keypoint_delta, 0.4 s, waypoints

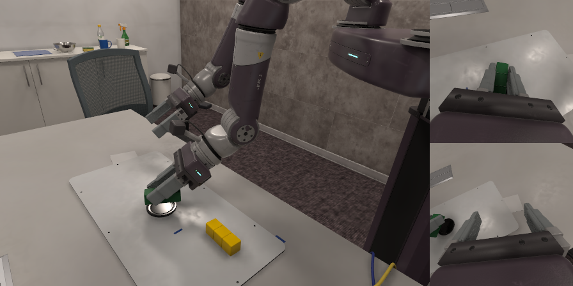R -157 294 706, -76 57 -31, -37 0 93, 94. L -115 351 474, -76 62 -17, -19 4 98, 28. Camera 1132, 1 44 90, 100 -3 0

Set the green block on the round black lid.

R500500500 L495503503502499482502502502
